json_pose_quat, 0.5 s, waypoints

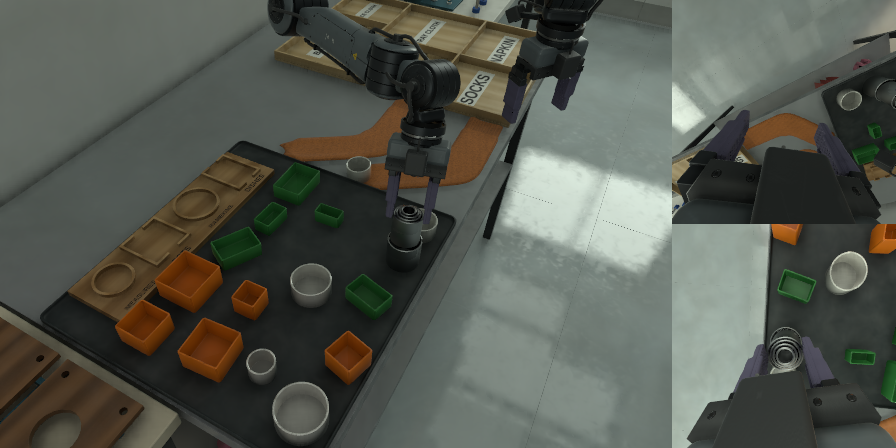R 443 -301 127, 26 -21 -94, -61 -80 1, 50. L 390 -38 231, 0 0 -100, 0 -100 0, 94. Base. Camera 992 -665 744, -65 28 -71, 39 92 0
{"right": {"position": [0.443, -0.301, 0.127], "rotation": [0.056, 0.934, -0.315, 0.158], "gripper": 0.050}, "left": {"position": [0.390, -0.038, 0.231], "rotation": [0.000, -1.000, 0.000, 0.000], "gripper": 0.094}, "base": [0.000, 0.000, 0.000]}

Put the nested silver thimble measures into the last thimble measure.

{"right": {"position": [0.444, -0.301, 0.123], "rotation": [0.048, 0.938, -0.314, 0.138], "gripper": 0.044}, "base": [0.000, 0.000, -0.001]}
